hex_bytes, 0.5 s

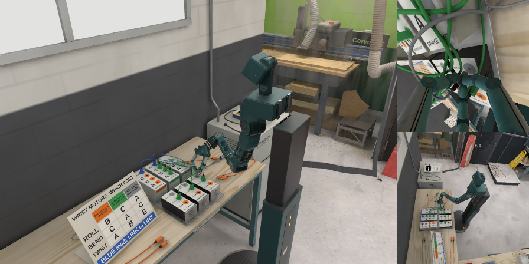R -30 1127 1562, -33 77 -55, 94 32 -11, 9, tips 0 -15 152, 6 4 148, -13 8 151. Base. Camera 1252, -1 48 88, 100 2 0

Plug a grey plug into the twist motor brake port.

81B809816800800800FFF800800800800800800800800800800800800
